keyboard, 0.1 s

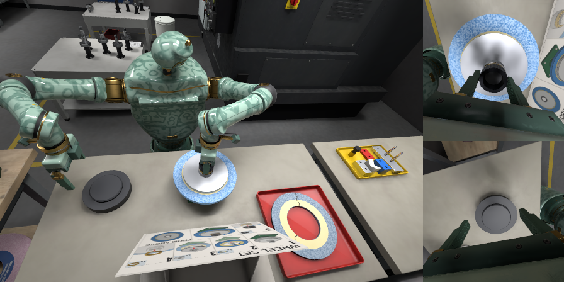R -396 572 348, -1 100 0, -16 0 99, 110. L 40 570 407, 0 100 2, -8 2 -100, 57. Base. Camera 731, 7 74 67, 99 -10 0

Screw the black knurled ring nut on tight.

L> e12 x10
